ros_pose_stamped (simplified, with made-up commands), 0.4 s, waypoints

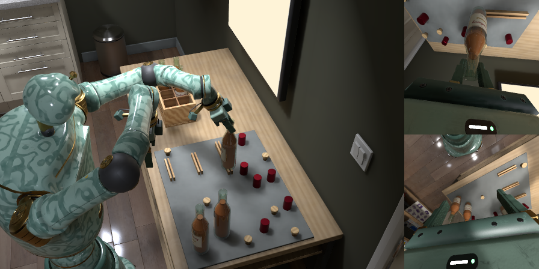R 347 45 1180, 0 0 -100, 0 100 0, 110. L 615 216 1116, 49 3 -87, -6 100 0, 28. Base. Camera 499 -907 2161, 1 72 -69, 100 -2 -1
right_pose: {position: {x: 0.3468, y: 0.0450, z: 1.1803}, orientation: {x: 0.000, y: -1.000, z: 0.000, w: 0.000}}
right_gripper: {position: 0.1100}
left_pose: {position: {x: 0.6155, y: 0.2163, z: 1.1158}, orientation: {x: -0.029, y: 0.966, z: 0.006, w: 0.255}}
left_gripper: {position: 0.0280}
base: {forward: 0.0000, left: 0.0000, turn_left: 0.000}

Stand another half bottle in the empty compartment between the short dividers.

right_pose: {position: {x: 0.3463, y: 0.0447, z: 1.1803}, orientation: {x: 0.000, y: -1.000, z: 0.000, w: 0.000}}
left_pose: {position: {x: 0.5370, y: 0.3394, z: 1.1512}, orientation: {x: -0.060, y: 0.964, z: 0.018, w: 0.258}}
left_gripper: {position: 0.0177}
base: {forward: 0.0001, left: 0.0002, turn_left: 0.000}
